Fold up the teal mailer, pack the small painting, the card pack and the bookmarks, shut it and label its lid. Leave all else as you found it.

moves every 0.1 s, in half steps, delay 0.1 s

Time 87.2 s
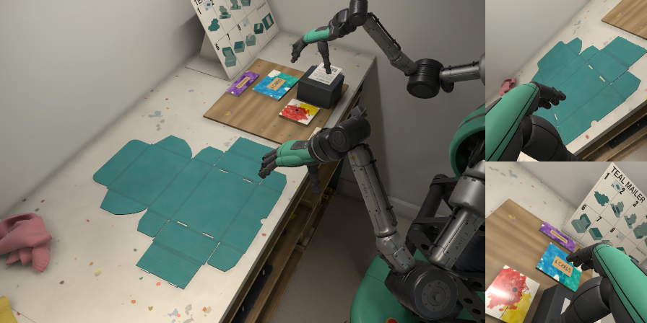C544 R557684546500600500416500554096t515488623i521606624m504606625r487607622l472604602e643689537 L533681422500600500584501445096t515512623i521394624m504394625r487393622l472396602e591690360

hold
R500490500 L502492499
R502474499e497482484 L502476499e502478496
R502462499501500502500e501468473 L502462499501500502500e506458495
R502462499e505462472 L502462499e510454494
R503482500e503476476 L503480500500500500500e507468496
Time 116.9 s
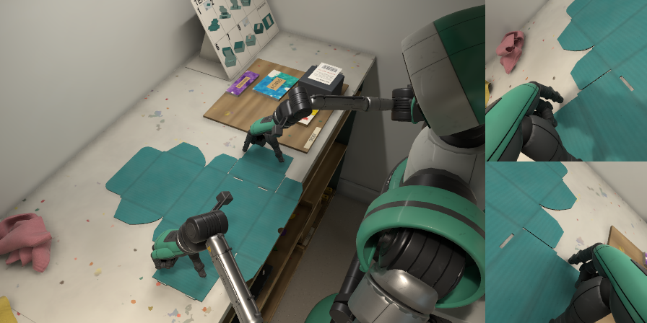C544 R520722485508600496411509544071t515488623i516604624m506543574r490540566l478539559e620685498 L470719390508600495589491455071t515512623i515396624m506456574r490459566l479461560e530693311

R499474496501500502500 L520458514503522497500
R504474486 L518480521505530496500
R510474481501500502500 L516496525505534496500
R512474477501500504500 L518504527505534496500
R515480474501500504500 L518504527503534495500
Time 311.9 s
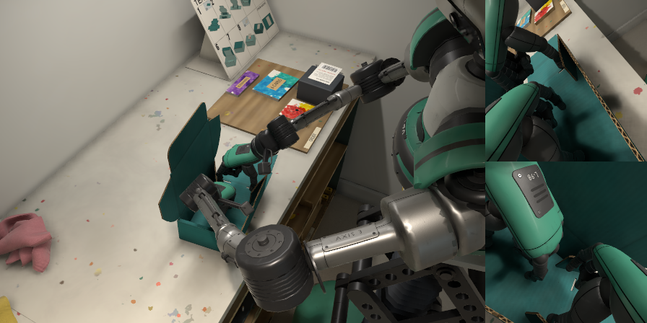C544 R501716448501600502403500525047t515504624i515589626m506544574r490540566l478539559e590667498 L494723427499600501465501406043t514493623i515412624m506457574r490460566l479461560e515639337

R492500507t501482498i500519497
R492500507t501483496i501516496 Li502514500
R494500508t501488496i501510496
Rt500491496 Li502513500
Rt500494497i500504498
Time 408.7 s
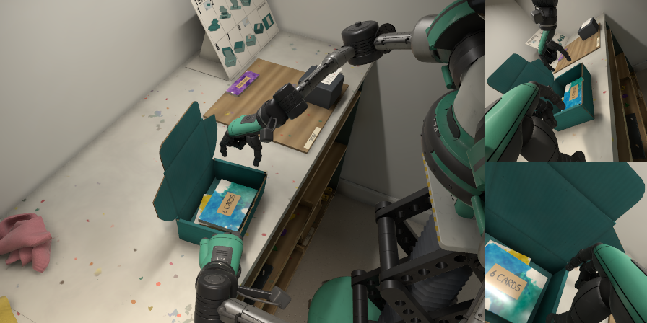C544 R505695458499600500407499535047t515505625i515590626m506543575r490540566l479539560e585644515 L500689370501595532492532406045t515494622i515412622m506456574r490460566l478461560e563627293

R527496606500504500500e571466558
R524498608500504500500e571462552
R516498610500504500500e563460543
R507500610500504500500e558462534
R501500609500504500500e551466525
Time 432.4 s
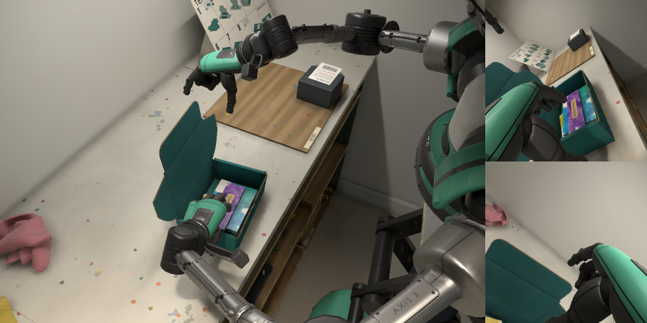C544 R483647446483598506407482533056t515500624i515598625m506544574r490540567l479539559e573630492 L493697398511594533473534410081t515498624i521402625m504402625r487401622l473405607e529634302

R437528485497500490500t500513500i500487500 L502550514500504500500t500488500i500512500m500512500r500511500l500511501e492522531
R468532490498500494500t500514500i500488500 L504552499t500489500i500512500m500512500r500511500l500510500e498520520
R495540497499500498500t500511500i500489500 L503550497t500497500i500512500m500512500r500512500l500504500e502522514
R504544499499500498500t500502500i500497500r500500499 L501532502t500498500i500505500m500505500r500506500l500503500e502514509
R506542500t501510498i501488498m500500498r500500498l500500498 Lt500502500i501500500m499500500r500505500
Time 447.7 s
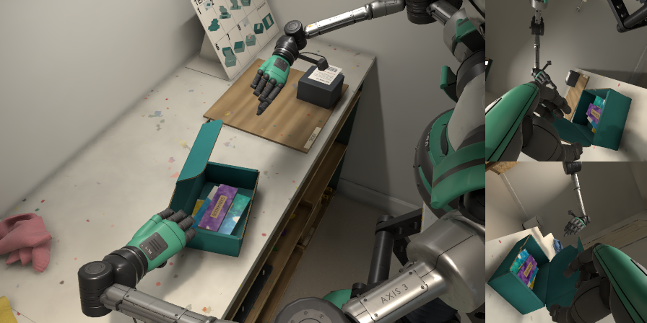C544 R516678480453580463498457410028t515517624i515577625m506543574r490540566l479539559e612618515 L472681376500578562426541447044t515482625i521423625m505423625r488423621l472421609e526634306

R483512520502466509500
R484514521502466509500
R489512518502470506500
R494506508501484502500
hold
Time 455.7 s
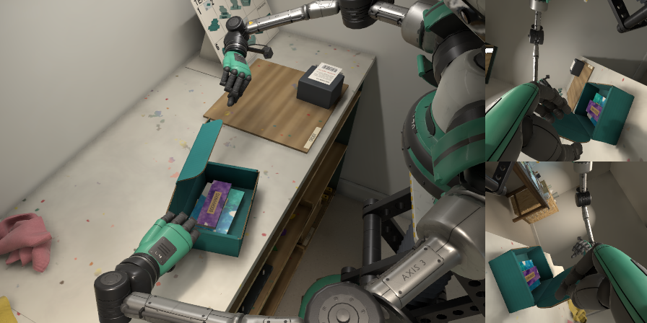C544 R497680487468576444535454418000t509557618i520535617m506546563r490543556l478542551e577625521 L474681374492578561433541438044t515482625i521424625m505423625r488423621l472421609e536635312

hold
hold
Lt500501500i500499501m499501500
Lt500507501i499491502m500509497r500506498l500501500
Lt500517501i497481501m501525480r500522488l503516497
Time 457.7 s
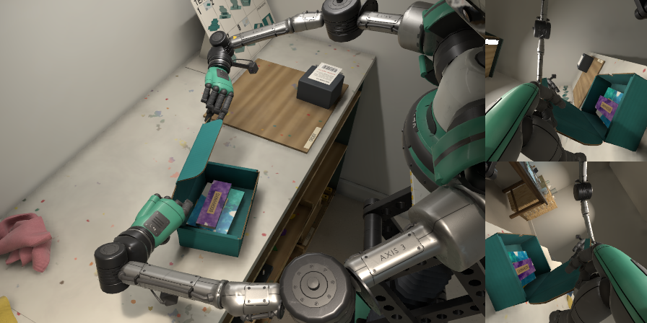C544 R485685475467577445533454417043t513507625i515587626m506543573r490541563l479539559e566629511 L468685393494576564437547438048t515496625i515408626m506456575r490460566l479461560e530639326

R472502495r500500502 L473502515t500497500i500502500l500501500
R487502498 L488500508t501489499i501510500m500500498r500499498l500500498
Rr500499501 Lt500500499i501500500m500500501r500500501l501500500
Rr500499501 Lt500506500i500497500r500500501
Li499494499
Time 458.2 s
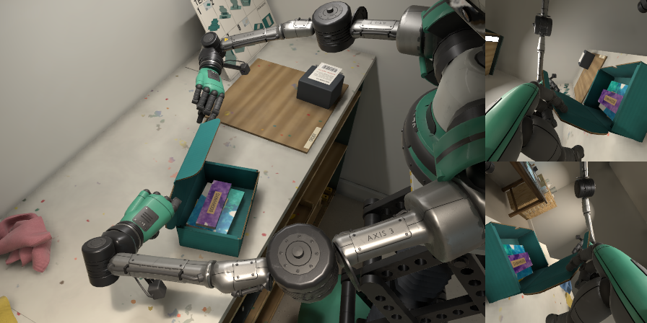C544 R480685474467576445533454417048t515504624i515589625m506543574r490541565l479539559e560631503 L464685396494576564437547438038t515489624i516415626m506456573r490460565l479461559e526638338

hold
Rt500503500i500496500 L501500502t500497500
R502496496t500508500i500491500 L504498505t500490500i500506500
R505492490t500512500i500487500 L508494506t500489500i501511500
R507490486t500511500i500487500 L511492509t500490500i501512500
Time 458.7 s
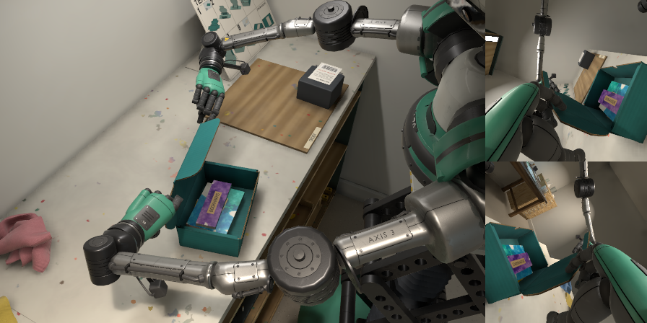C544 R480684473467577445533455417036t515511624i515581625m506543574r490540566l479539559e561630504 L465685397494577564437546438035t515487625i515417625m506456574r490460566l479461559e527638336

R507492486t500510500i500489500 L511490509t500491500i500512500
R507492489t500509500i500495500 L511490509t500492500i500505500e508510482
R505492490t500499500i500499500 L509492508t500498500i500505500e508510485
R503496492t500503499i500493499m500500499 Lt500497500i500504500
Rt500501500i500498500m500501500 Lt500497499
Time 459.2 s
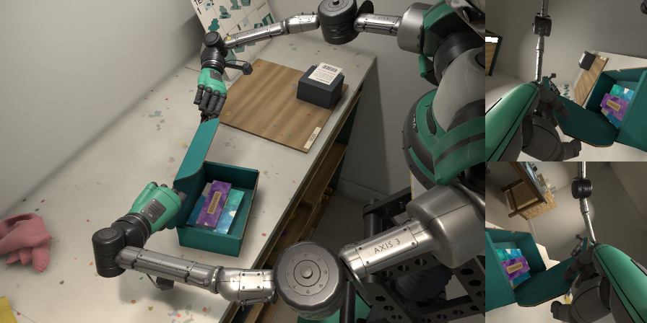C544 R482682470467577445533455417022t515520624i515570625m506543574r490540566l479539559e563628508 L467683399493577564437546438021t515478625i515429625m506456574r490460566l479461559e529640332

Rt500504500i500498500m500501500 Lt501489498i501510498m500500498r500500498l500500498
Rt500512498i501491498m500500498r500500498l500501498 Lt500497499i500503499m500500499r499500500l500499500
R500498500t500501500i500499500m500499500r500500501l500501500 Lt500501500i499498500m500500501r500500501l500500501
Rt500499501i500503501m500500501r500500501l500500501 Lt500504501m500500501
Rt500496501i499506501
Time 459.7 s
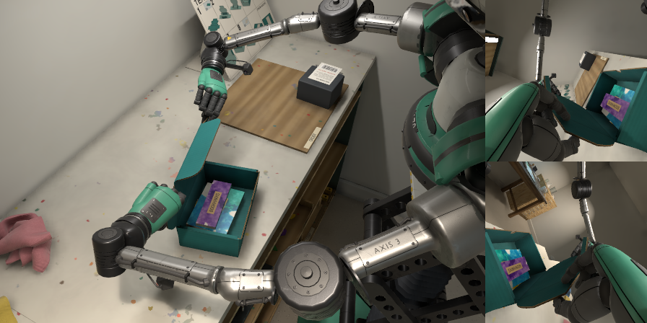C544 R482682470467577445533455417014t515526624i516567625m506543574r490540566l478539559e563628508 L467683399494577564437546438016t515475624i515431625m506456574r490460566l479461560e529640332

R503500500499502498500 L503498500500496500500
R507500496500516494500 L508500501499484496500
R516500491501528489500 L517500501497472490500
R522498489500534487500 L525500502495466488500
R522498489497536487500 L525500502497464487500
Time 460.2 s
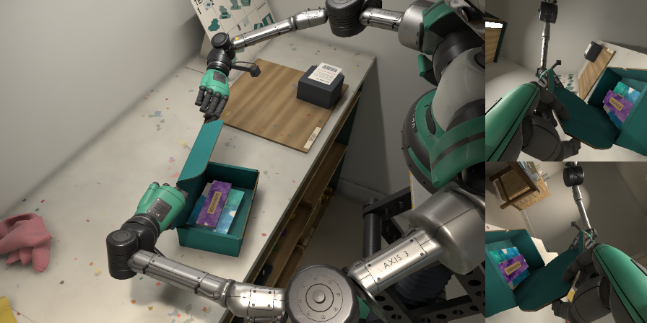C544 R484683469464579450518453413018t515524624i515569625m506544574r490540566l478539560e569627514 L469683399488578561449548429018t515476625i515431625m506456574r490460566l479461560e532641324

R519500489495536485500 L524500503497466484500t500499500
R518500490494534484500 L521502506498466483500
R516502489494534484500 L520502504501466483500t502497500e532490457
R515502487493534485500 L520502504503466482500i500500501e528488462
R515502487490532485500t503503500 L519502507503468482500t504496500e525490468
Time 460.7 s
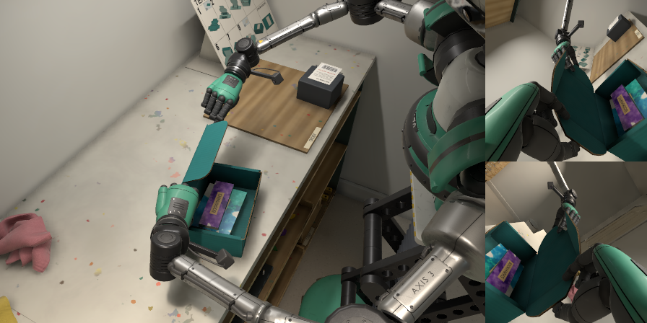C544 R488683466460582460479449417020t513522624i515569625m506544574r490540566l478539560e584623526 L475683400481582553486551415019t513478625i515431625m506456574r490460566l479461560e544640307

R515502487487532485500t504504500 L518502508506468482500t504496499e523494472
R512502487485532486500 L516504510508468482500t504495499e523496475
R511502485484530487500t504504500 L516504510511470482500
R510500487478524493500t504504499 L515500508518476484500
R509498489473518499500t504504499 L512496505525482489500t503495499e533536493
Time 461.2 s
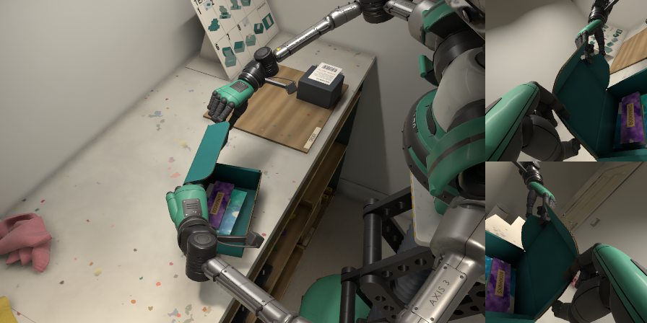C544 R491684463459582460453443432019t514523625i515569625m506544574r490540566l478539560e591624529 L479684402480582554516557419018t514477624i515430626m506457574r490460566l479461560e548639301

R509496495470510508500 L508494503531490497500i500500499e541562505
R509492498466504513500t503504499 L508492501535496501500e546576516
R507492499466502516500 L507492499538496502500e546578523
R504492499468506515500t502503500 L504494499537494500500e546574529
R502496499470516508500t499503500i500497500 L502498499530484495500t501497500i500503500r500500499e550568528
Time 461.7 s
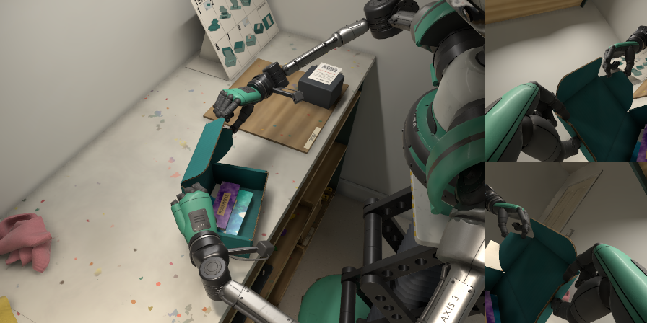C544 R493681462450564442454423455017t517525624i515570625m506544574r490540566l478539560e598635528 L481681403478563575524578442016t515475624i515430625m506457574r490460566l479461560e559654302

R502498499472526501500t499507499i501493499m500500497r500500498l501500498 L503500500525476489500t501493499i501507499m500500498r500500498l500500498e557562527
R503500497473530497500t500510498i501490498r500500497 L503502500522472486500t501488498i501513497m500500497r500500497l501500497e561560532
R502502499476530497500t502507499i500493499m500500497r500500497l501500497e531536490 L502502499521470487500t503489498i501512497m500500497r500500497e565558539
R502504499476530497500t504503500i500496499m500500497r500500497 L502504499521468487500t505493499i500509498m500500497r500500497l501499497
R500506500475530495500t505500500i500498499m500500497r500500497l500500498 L499506498522470486500t506497500i499505499m500500497r500500497e567552553
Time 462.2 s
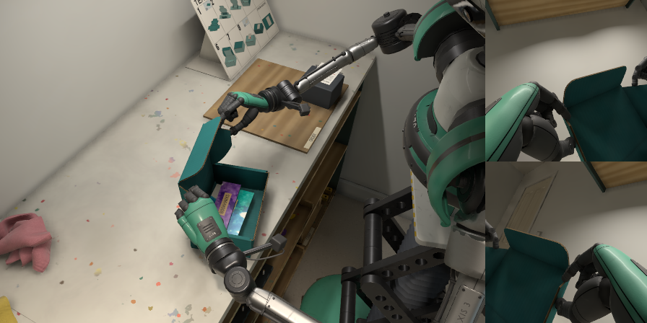C544 R493680461434548442447416490013t510528623i516568626m506544570r490540563l479539557e607647525 L481680403464548580545584470011t508471623i517432625m506456570r490460563l479461556e577672312

R500506500475530495500t505499500i499499499m500500497r500501498l500501498 L499508498522470486500t507500500i499503499m500500497r500500497l500500498e566552565
R499508498476528494500m500500499l500501499 L497508497520470486500t508502501i498503499m500500497r500499498l500499498e560542561
R499506498486518496500t502498501m500500501r500501501l500500501 L497508497512480490500t508503501i498502499m500500499l500499500e537524540
Rt502495502i500502501m500500505r500500505l500499504 Lm500500501r500499501l500500501e514510517
Rt502494502l500499504 Lt508504502i499502500m500500503r500500502l500501502
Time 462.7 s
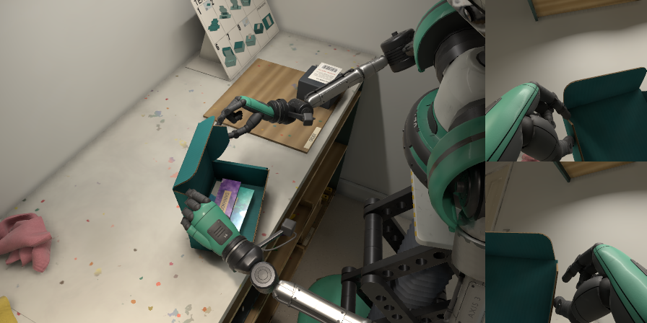C544 R493681462426542448444418514013t514528624i515567625m507544569r490541562l479540556e613656520 L481680402453541578556582490011t507470622i516431625m506456567r490459560l479459554e589680322

Rt502494501m500499504r500499503l500500502 Li499501500m500500503r500500503l500501502
Rm500500502l500500501 Li499502500
Lm500500502l500500501
Ll500500501
R499504498 L497506503503500500500t506504501i499502499r500501501
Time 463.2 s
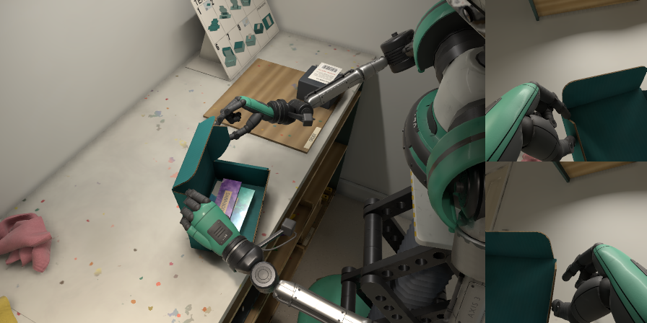C544 R493681462425542448444418514018t515523625i515569626m507544574r490540566l478539559e613657520 L481680402453541578556582490012t509471623i516430626m506457571r491459563l478461557e589680322

R502510499 L497506503507504502500m500500501
R503514500 L494506502511506504500l501500501
R503514500t502500500 L494502502511508507500
R503514497t503501500 L496498501511508507500t502503501i500499501m500500502r500500502l500500502
R504516499t503501500 L496498501511506507500
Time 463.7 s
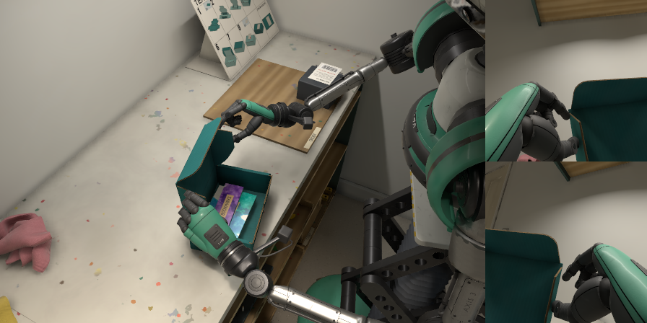C544 R494684462425542448444418514019t514523625i515569626m507544574r490540566l478539559e613657520 L480681403456534583553585494015t514475624i516431625m506457572r491460564l479461558e589682327

R504512499502494499500 L497498503512506505500i499500500
R503504500505482493500t502500500 L501500504510504502500e499508527
R503498503509472489500 L503502503506504500500
R504496505509468489500 L505504503506504500500t503499500
R505496503509466489500 L504502502507502499500
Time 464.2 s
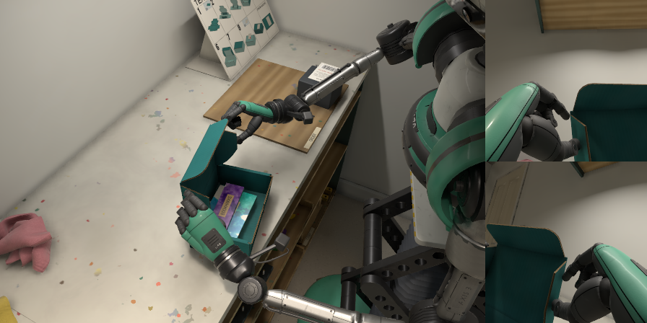C544 R495686462438549438438421499018t515524624i515569626m507544574r490540566l479539559e608649525 L480681403459525588550586499018t514477625i515431625m506457574r491460566l478461560e589684334

R504498502511466488500 L504502502507502499500
R503498500511466488500 L506502500507502499500t503499500
R504498499511466488500t499501500 L504502502507502499500e504504517
R503498500509472489500 L504502502t503498500
L503500503503502500500
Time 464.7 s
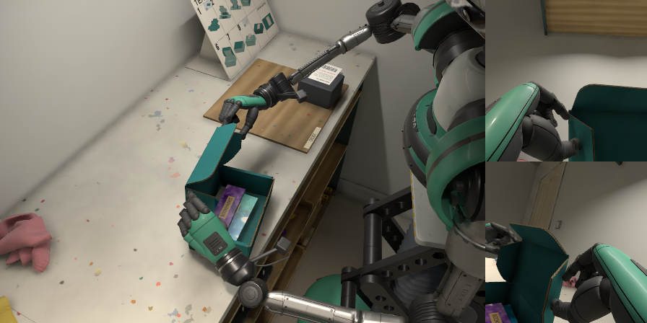C544 R497686462464561429435429472017t516524625i515569626m507544574r490540566l479539559e599637528 L481681403461520590551586503018t515477625i515431625m506457574r491460566l478461560e590685337

Rt499500500
Lt502498499
hold
R500498497499500498500t500495500i500505500 L497498500503504497500t501504499i500495500
R497496497495504497500t500493500i500509499 L494498500509510492500t501508500i500493500e484500503
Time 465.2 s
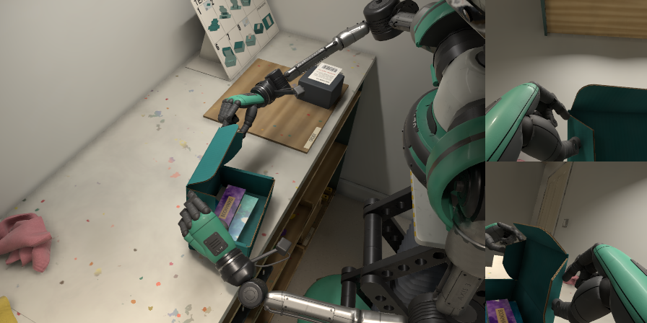C544 R498686462466561429435430471018t515523625i515569625m507544574r490540566l479539559e598636528 L482681403462519591552586503018t516476624i515430625m506457574r491460566l478461560e589685337

R496492498492508497500i500511499 L492498499515516487500t501508500e478500511
R496492498492508497500t500496500i500506500 L492498499518518487500t501507500
R496494498491508492500t501498500i500500501 L492498499512516487500t501505500
R498500494493510485500 L494498502500516487500t501503501
R499502493494512481500 L494498502491516489500
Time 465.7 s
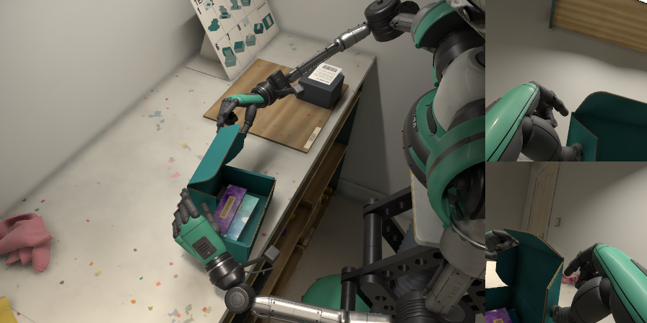C544 R496685461465558427428433482030t514516624i515578626m507544574r490540566l479539559e599637528 L480680404479514597562578502029t515485624i515424625m506457574r491460566l478461560e582684336

R498504491495512478500i500499500 L496500501488516489500
R498504491496512477500t502501500 L497500503488514489500t501500500
R498504491496512477500t502502500 L495500504488514489500t501500500
R498504494496510480500 L495498504488516492500t501499500
R498502491498506486500 L497498505486518499500
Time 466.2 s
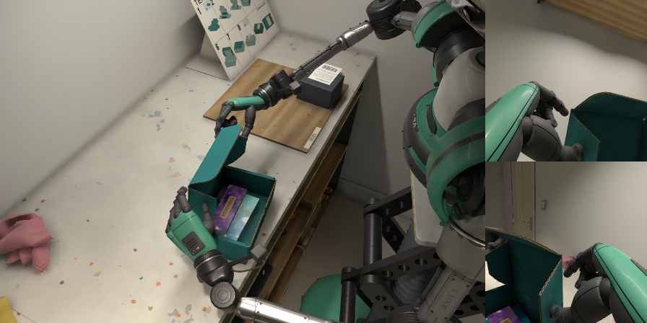C544 R496686459469562428415448492030t514516624i515577626m507544574r490540566l479539559e600636529 L479681404494525597568572486029t515485624i515424625m506457574r491460566l478461560e576680328

R497500490499502490500t503502500 L500496506483520504500
R498500489499500493500 L500496506481520506500t501499500
R498500491500500494500 L500498506484520506500
R499502490501500492500t503503500 L501498507484520506500t500499500
R498502489502498493500 L501498507481518506500t500499500
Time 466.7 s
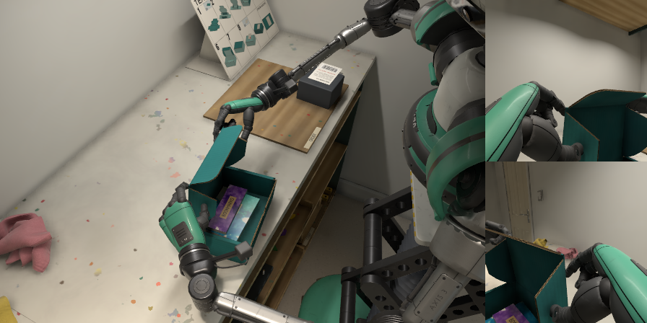C544 R495687457474564428410456494029t515517624i515577626m507544574r490540566l479539559e597633529 L480681406512541590559570461028t516484624i515424625m506457574r491460566l478461560e563673323

R498500486502496496500 L501498507476518502500
R498500486503494497500 L502500509470518502500t500499500
R498500489504492499500 L502500509470516502500
R498500489504494499500 L502500509470516502500t500499501
R498500489504494499500 L502500509470516502500
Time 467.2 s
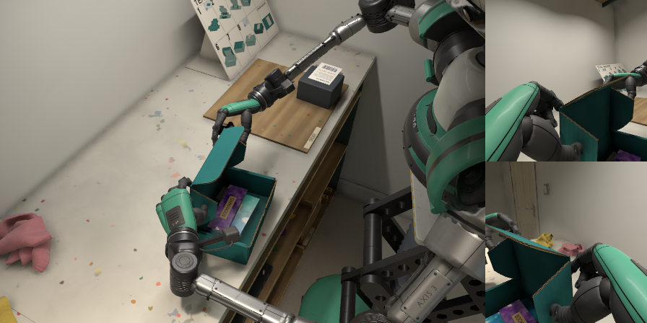C544 R495687454480567429410459487028t515517624i515577626m507544574r490540566l479539559e593630528 L481682408524563574549558435028t515483625i515423625m506457574r491460566l478461560e553665320

R499500490503494497500 L501500507477512501500t500499500
L500500503489506502500
R500500497 L501500502
hold
hold
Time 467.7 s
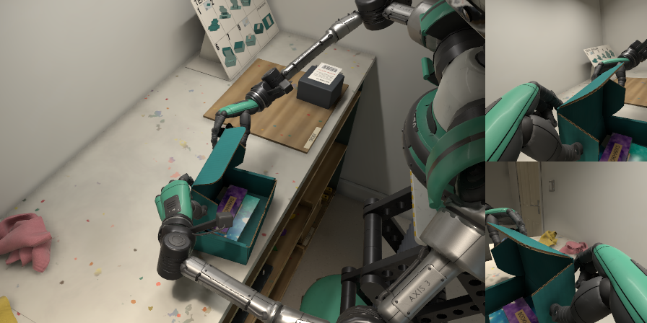C544 R495687453482568429410460484028t515517624i515577626m507544574r490540566l479539559e591629528 L481682408527571565544551426028t515483625i515423625m506457574r491460566l478461560e549661320

Li501501500
R502500499501500504500 L503500500t500498500
R507502496499498511500t502502499 L507504499503502500500t499498500
R515502495499498517500 L511506498504504502500
R517504496498498520500 L513506500504504502500
R517504496500498521500t501501500 L514508498507502505500
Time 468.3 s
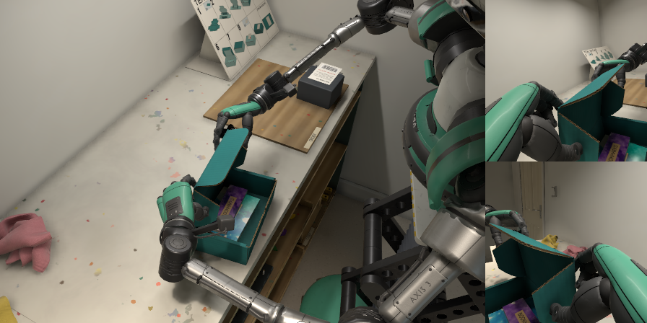C544 R497688452478567429413454483027t516518624i515577626m507544574r490540566l479539559e594632528 L482683408528570566543552426028t515483625i516423625m506457574r491460566l478461560e550662320

R515506495498498520500 L517510496508504509500i500501500e515508493
R515508495497498521500t501500501 L519510494510504512500
R515510495497496521500 L518510493512504514500t500498499i499501500
R515510495498496520500 L519510494513504515500
R513512494500496518500t501500500 L517512496511506516500t501499499
